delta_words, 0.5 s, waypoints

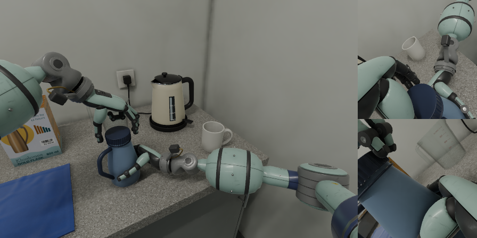R -183 417 430, -90 18 -40, -41 0 91, 86, tips 15 -8 124, 21 96 126, 4 89 127, -13 93 122. L -168 304 436, 1 100 1, -87 1 -49, 79, tips 15 0 125, 23 -94 126, 6 -94 126, -10 -40 66. Camera 1385, 0 51 86, 100 -1 0

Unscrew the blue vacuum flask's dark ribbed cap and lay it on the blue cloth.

R down 1 tipaway 0 close 15t500531503i500486502m501478496r500494500 L right 0 tipaway 0 close 25t500488500i500514500m500512500r500499499
